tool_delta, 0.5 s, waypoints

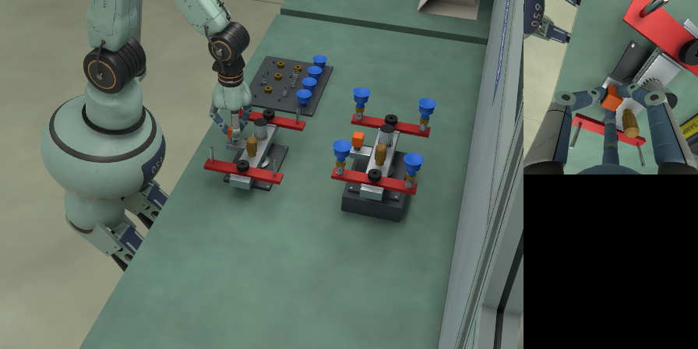R -80 1131 1435, 0 100 0, 95 0 -31, 20, tips 0 -16 145, 17 9 146, -17 9 146. Base. Camera 1230, -1 66 75, 100 1 0

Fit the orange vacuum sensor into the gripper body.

R500500505500500500486t500516492i472489483m529489482 B500500500
